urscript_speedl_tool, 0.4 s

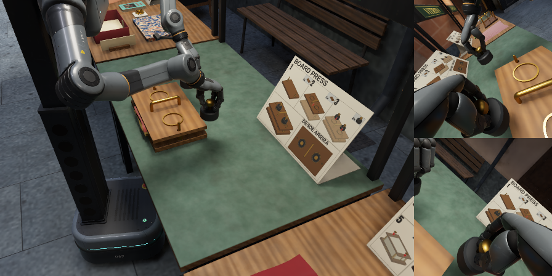R 3 720 1033, 0 100 0, 86 0 51, 10, tips 17 32 123, 25 59 124, 6 59 125, -13 53 121. L -86 724 1263, 1 100 -1, -64 1 77, 9, tips 17 -33 122, 25 -62 124, 6 -56 124, -13 -54 121. Base. Camera 899, 0 65 76, 100 1 0

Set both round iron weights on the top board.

speedl(in_tool([0.146, -0.068, 0.012, 0.01, -0.01, -0.29]), a=5) # right
rq_move(253) # right
set_thumb([0.000, 0.000, 0.000]) # right
set_index([0.000, 0.000, 0.000]) # right
set_middle([0.000, -0.003, -0.003]) # right
set_ring([0.000, 0.000, 0.000]) # right
speedl(in_tool([0.078, 0.082, 0.012, 0.00, 0.00, 0.08]), a=5) # left
rq_move(255) # left
set_thumb([0.000, 0.000, 0.000]) # left
set_index([0.000, 0.000, 0.000]) # left
set_middle([0.000, 0.000, 0.000]) # left
set_ring([0.000, 0.000, 0.000]) # left
set_base([0.000, 0.000, 0.000])
